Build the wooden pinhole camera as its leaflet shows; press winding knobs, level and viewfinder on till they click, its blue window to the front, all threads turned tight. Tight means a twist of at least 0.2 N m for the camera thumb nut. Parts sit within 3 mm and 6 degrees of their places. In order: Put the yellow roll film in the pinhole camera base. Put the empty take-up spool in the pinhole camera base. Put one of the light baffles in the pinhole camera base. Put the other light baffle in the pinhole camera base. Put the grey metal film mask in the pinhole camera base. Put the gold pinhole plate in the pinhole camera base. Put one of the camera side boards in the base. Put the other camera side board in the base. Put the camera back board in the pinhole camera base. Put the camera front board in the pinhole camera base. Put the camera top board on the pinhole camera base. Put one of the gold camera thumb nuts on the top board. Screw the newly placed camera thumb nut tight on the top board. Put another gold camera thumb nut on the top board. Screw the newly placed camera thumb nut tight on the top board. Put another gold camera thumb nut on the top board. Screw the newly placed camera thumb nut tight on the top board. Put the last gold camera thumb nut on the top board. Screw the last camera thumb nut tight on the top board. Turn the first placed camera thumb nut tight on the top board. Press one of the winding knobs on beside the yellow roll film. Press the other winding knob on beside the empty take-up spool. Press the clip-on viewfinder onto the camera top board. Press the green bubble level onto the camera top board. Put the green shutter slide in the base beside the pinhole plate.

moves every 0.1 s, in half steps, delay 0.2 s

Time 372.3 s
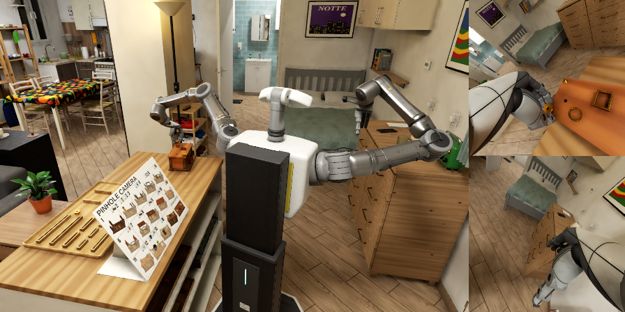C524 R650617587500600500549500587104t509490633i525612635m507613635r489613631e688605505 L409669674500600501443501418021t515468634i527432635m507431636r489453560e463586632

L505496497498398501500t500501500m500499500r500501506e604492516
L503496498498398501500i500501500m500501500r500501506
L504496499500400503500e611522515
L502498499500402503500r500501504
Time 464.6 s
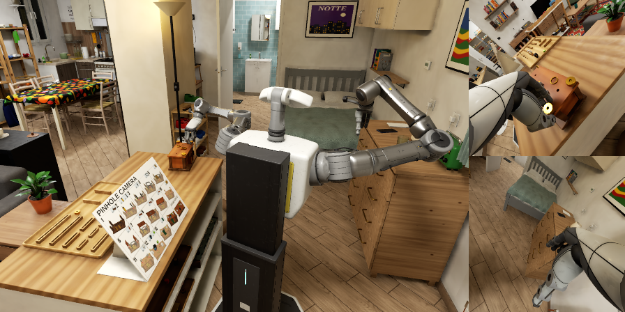C524 R651617587500600500549500587104t509490633i525612635m507613635r489613631e688604505 L431669674500600500547499588027t515470634i526427636m507428635r489456571e509623640

L500496497500514500500t501494500i500502500m500506500
L502498499500526500500t501496499i499503499m500502499
L502498499500542500500t501491497i499506498m500504498r500500498
L500498497500566500500t501487496i499509497m499506497r500500497e565508481
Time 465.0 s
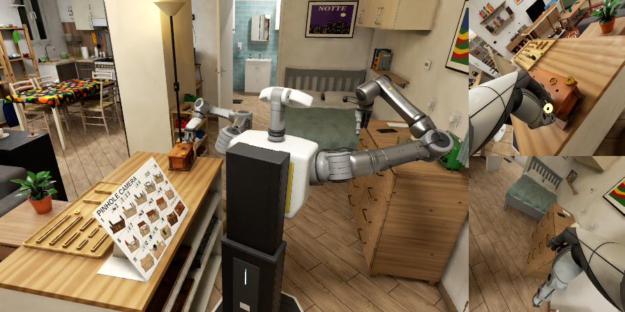C524 R651617587500600500549500587104t509490633i525612635m507613635r489613631e688604505 L431669674501600500553500585018t516467635i526432636m507433636r489456571e511623640

L500498497501586502500t501486496r500500497
L502496496501598502500t501487496r500500497e579492474
L502496496501600502500t501487496r500500497
L502496496501600502500t501488496r500500497e557448480
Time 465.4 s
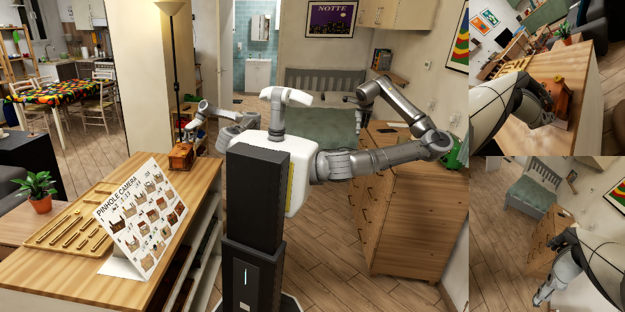C524 R651617587500600500549500587104t509490633i525612635m507613635r489613631e688604505 L431669674501600500587499549016t516466634i526434635m506434635r489456568e522624637

L499496496501598502500t501488496r500499497
L499496496501592502500t500488496r500499497
L498496494501586502500t500488497r500499497
L498496494503580500500t500488497
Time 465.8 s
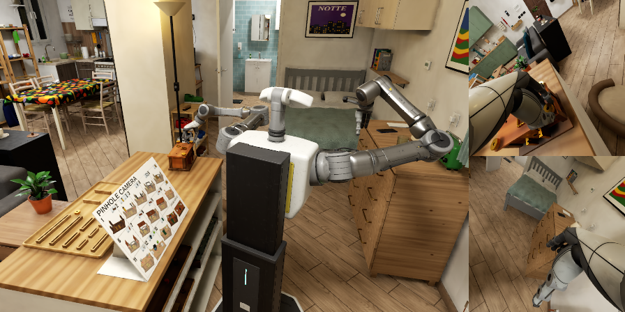C524 R651617587500600500549500587104t509490633i525612635m507613635r489613631e688605505 L432669674501600499598499482016t516465634i526434635m506433635r489456564e533614633

L498496494503576500500t500488497r500499498e439380496
L498496494502578499500t500488497
L497496495502584499500t500488497i498508498r500498499
L497496495502592499500t500489496m501506497
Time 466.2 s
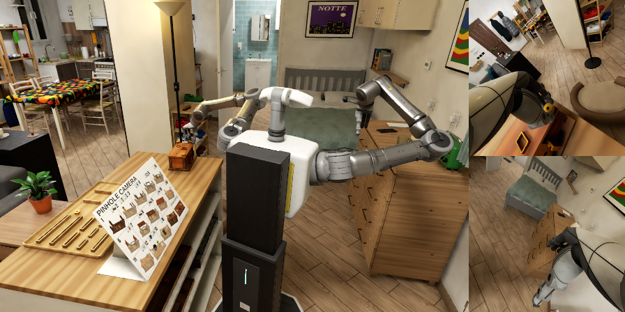C524 R651617587500600500549500587104t509490633i525612635m507613635r489613631e688604505 L432669674500600500574500432015t516465634i526433635m506433635r489455561e526591632

L495496496502598499500t500489496
L495496496502600499500t500489496m500507497e396484509
L495496496500602497500t500489497
L495496496500602497500t500489497e401504505
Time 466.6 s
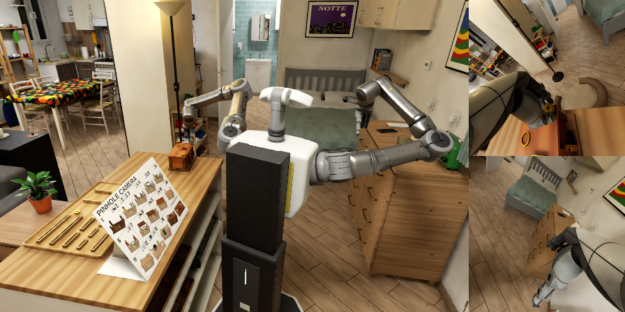C524 R651617587500600500549500587104t509490633i525612635m507613635r489613631e688604505 L431669673499600499517499402016t516465634i526433636m507433635r489453560e508581633

L495496496500600497500t500489497
L495496496502600496500t499489497
L498496497500600497500t499489497e429536506
L498496497502600499500t499489496
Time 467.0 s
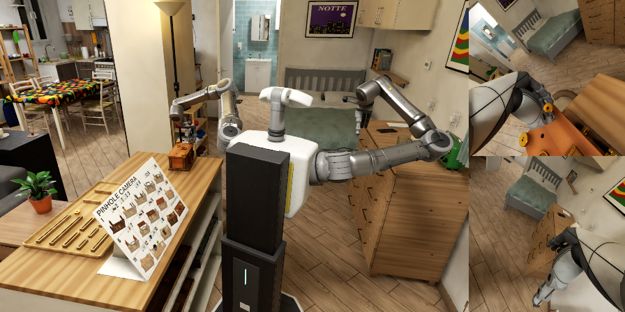C524 R651617587500600500549500587104t509490633i525612635m507613635r489613631e688604505 L431669673499600500449499414016t516465634i526433636m506433635r489453560e489581635

L498496497502594499500t499489496
L498496497499562498500t499489496
L498496497499526498500t499489497
Lt499489497
